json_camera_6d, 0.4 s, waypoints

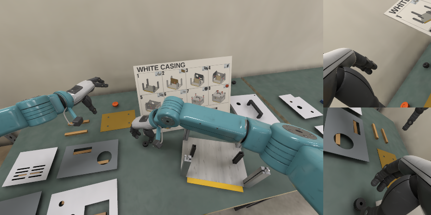R -71 120 572, 0 69 72, -88 -34 33, 42, tips 15 19 124, 24 76 125, 7 75 125. L -250 -39 581, 16 25 96, -27 94 -20, 96, tips 15 12 123, 21 -106 124, 4 -106 125. Base. Head 8 46. Camera 1408, 0 -69 -72
{"right": {"position": [-0.071, 0.120, 0.572], "rotation": [-0.474, 0.638, -0.607, -0.880, -0.343, 0.328], "gripper": 0.042, "thumb": [0.015, 0.019, 0.124], "index": [0.024, 0.076, 0.125], "middle": [0.007, 0.075, 0.125]}, "left": {"position": [-0.250, -0.039, 0.581], "rotation": [0.950, 0.225, -0.217, -0.270, 0.942, -0.201], "gripper": 0.096, "thumb": [0.015, 0.012, 0.123], "index": [0.021, -0.106, 0.124], "middle": [0.004, -0.106, 0.125]}, "base": [0.000, 0.000, 0.000], "head": [0.142, 0.810]}

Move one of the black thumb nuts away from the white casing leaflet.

{"right": {"position": [-0.071, 0.137, 0.591], "rotation": [-0.477, 0.639, -0.604, -0.879, -0.344, 0.330], "gripper": 0.042, "thumb": [0.015, 0.019, 0.124], "index": [0.024, 0.075, 0.125], "middle": [0.007, 0.075, 0.125]}, "left": {"position": [-0.250, -0.038, 0.580], "rotation": [0.950, 0.225, -0.217, -0.270, 0.942, -0.201], "gripper": 0.096, "thumb": [0.015, 0.012, 0.123], "index": [0.021, -0.106, 0.124], "middle": [0.004, -0.106, 0.125]}, "base": [0.000, 0.000, 0.000], "head": [0.142, 0.810]}
